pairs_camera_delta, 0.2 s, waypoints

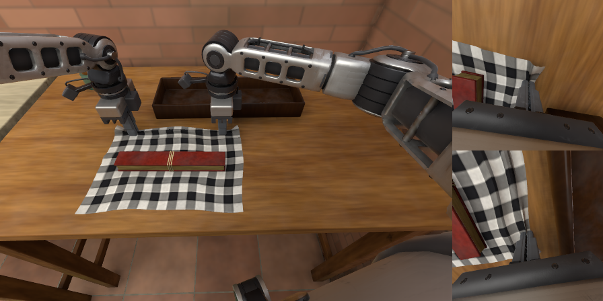R -10 -57 568, 0 63 78, 0 -78 63, 2. L -249 -55 566, 0 64 77, 0 -77 64, 2. Base. Head -19 50. Camera 414, 0 -64 -77

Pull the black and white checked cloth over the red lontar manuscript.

R: position x=+0 y=+1 z=+1 rotation rx=-0.2 ry=+0.1 rz=+0.0 grip=-1 | L: position x=+0 y=+0 z=+1 rotation rx=+0.2 ry=+0.0 rz=+0.0 | base forward=+0 left=+0 turn_left=+0.0
